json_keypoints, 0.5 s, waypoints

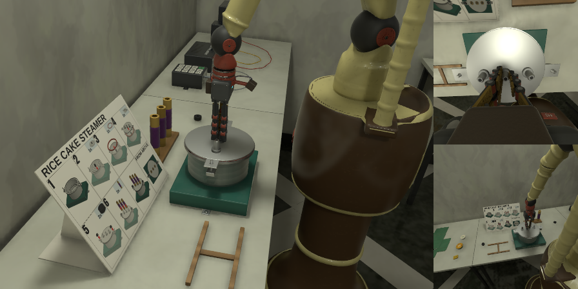R 407 202 178, 0 0 -100, 11 -99 0, 15. Base. Camera 141 1211 760, 22 -83 -51, -95 -30 6
{"arm": {"points": [408.0, 202.6, 298.2, 405.6, 220.0, 178.2, 409.3, 184.8, 178.2]}, "base": [0.0, 0.0, 0.000]}

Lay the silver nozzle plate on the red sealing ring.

{"arm": {"points": [408.1, 202.9, 298.4, 404.7, 227.8, 178.4, 410.1, 177.4, 178.5]}}
